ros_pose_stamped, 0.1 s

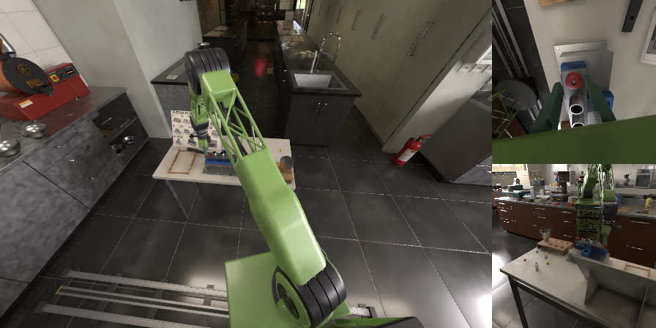R 907 284 170, 0 0 -100, 99 -13 0, 39. Base. Camera 19 179 938, 68 -13 -72, -19 -98 0
pose: {position: {x: 0.9066, y: 0.2841, z: 0.1704}, orientation: {x: 0.753, y: 0.658, z: 0.000, w: 0.003}}
gripper: {position: 0.0390}
base: {forward: 0.0000, left: 0.0000, turn_left: 0.000}

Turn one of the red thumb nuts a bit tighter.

pose: {position: {x: 0.9076, y: 0.2833, z: 0.1524}, orientation: {x: 0.736, y: 0.677, z: 0.000, w: 0.003}}
base: {forward: 0.0000, left: 0.0001, turn_left: 0.000}
